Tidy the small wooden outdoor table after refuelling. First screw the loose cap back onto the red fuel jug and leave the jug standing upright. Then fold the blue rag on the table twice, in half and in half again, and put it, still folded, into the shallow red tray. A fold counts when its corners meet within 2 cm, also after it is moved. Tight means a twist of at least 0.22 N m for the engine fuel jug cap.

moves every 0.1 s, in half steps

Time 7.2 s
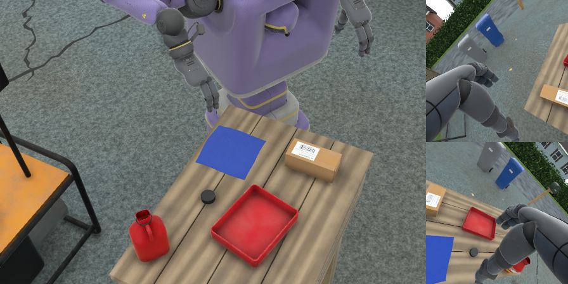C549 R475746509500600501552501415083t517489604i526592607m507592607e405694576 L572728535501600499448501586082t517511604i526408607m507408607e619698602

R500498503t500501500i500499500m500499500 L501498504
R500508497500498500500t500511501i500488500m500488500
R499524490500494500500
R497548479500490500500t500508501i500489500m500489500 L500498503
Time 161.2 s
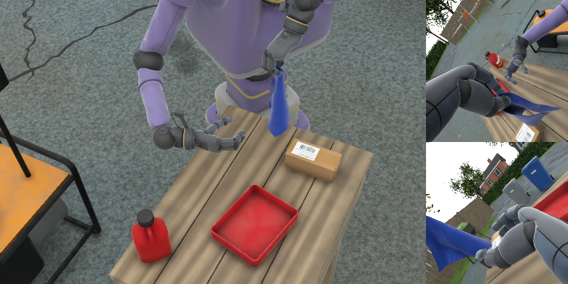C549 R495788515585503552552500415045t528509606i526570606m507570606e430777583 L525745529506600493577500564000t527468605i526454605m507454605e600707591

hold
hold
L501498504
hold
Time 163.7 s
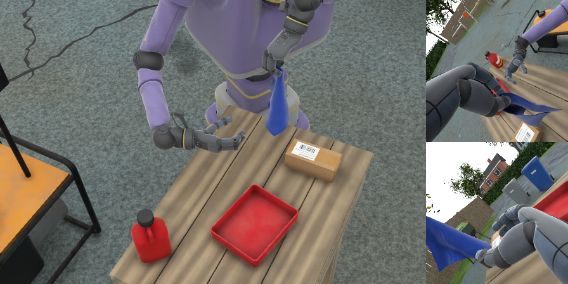C549 R495788515586503552552500414045t528509606i526570606m507570606e430777583 L525745530506600493577500564000t527468605i526454605m507454605e601707591

R506494510500504500500 L505496506499488501500
R508494515500508500500 L510498505497480500500
R509494519500512500500 L512498505499476499500e505482503
R511494522499514499500 L512496508500474500500
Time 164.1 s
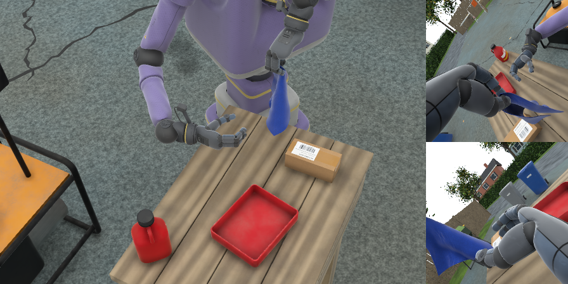C549 R497787517589503546546500411045t528509606i526570606m507570606e429778588 L527745530508599493566500575000t527468605i526454605m507454605e602705592

R514494525499514499500 L512496508500472500500
R515492526500516500500 L514498506500470500500
R515492526501518499500 L512498508500472500500
R515492526501518499500 L512496508500472500500
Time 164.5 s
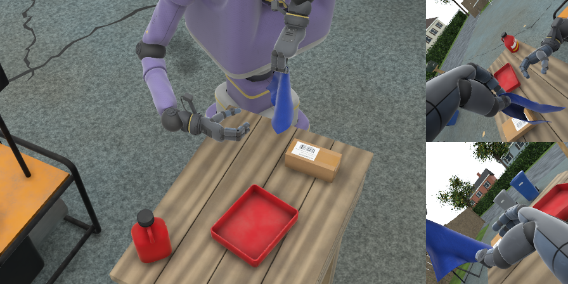C549 R500786522594502534534500406045t528509606i526570606m507570606e430779598 L530745531509600495548500588000t527468605i526454605m507454605e603702592

R515492526499516499500 L511496506500470500500
R515492526499516499500e506500543 L511496506500472500500
R515492526500518500500 L512498508501472499500
R517492528500518500500 L514498506501472499500
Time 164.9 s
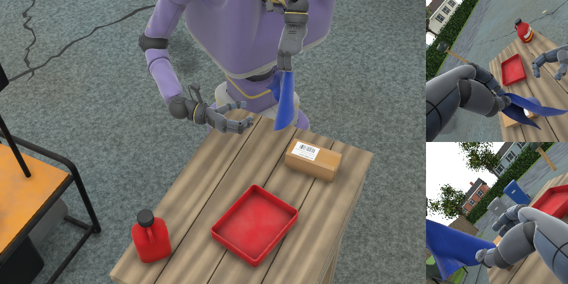C549 R504785527598502521521500402045t528509606i526570606m507570606e432779608 L533745532510600498527500596000t527468605i526454605m507454605e602700592

R515492526500518497500 L511498506499472499500
R515492526500518497500 L511496506499470499500e492488500
R517492528500516500500 L512496508500470500500e492486500
R515492526500516500500e509494537 L514496506500472500500
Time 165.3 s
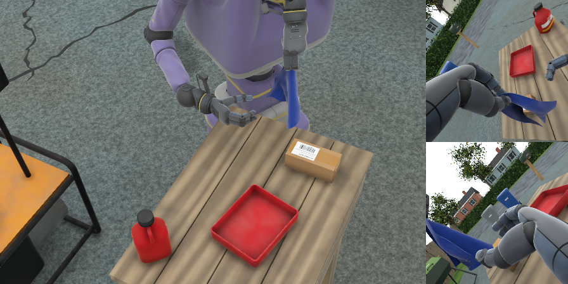C549 R507784532600501508508500400045t528509606i526570606m507570606e435779619 L535745533510599500505500600000t527468605i526454605m507454605e600698592

R514492525499516499500e505492533 L514498506500472500500
R514494522499514499500e504492529 L512498505500472500500
R513494521501512499500e504492526 L511498506500472500500
R512494519501512499500e503492521 L511498506500472500500
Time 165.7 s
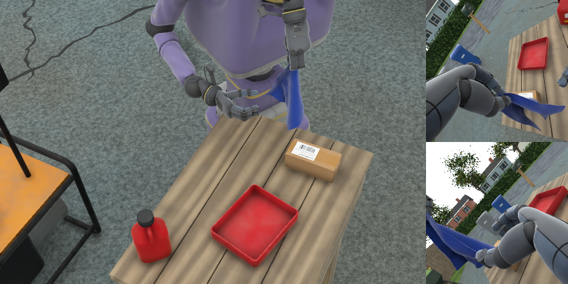C549 R510783536600500498498500400045t528509606i526570606m507570606e436777626 L538745534510600502484500599000t527468605i526454605m507454605e598697591

R509494516500510500500e502494517 L511496506499474499500
R506494513500508500500e501494513 L511496506499480499500
R506496513500506500500e498494510 L508496506500484500500
R506496510500504500500e497496505 L507498505500486500500
